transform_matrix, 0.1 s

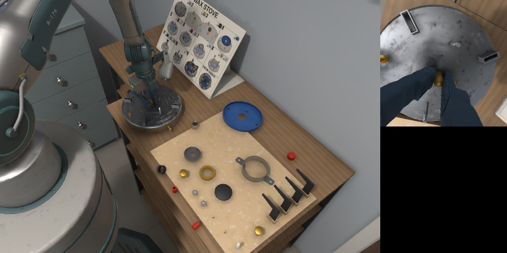R 508 211 62, 10 -1 -99, 99 -5 10, 16. Camera 70 -460 893, 43 45 -78, 72 -69 -1
matrix: 0.053 0.994 0.100 0.508 0.999 -0.053 -0.008 0.211 -0.002 0.100 -0.995 0.062; gripper: 0.016

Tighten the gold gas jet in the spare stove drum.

matrix: 0.217 0.971 0.103 0.507 0.976 -0.216 -0.019 0.210 0.004 0.105 -0.995 0.061; gripper: 0.012
